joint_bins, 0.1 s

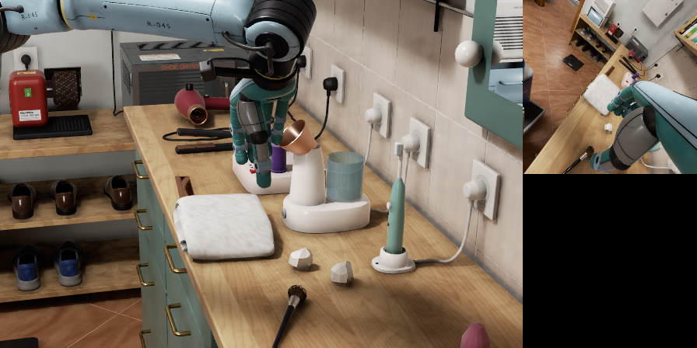R joints 123 19 -6 81 33 103 -121, 46 -509 1089, 0 -7 -100, 100 0 0, 85, tips 18 4 148, 25 106 149, 5 107 149, -15 108 145, -33 112 128. Camera -1129 -204 1517, 91 -24 -34, -26 -97 1

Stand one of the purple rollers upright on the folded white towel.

122 120 130 138 132 118 128 148 128 131 128 128 126 128 128 125 128 128 125 128 128 125 128
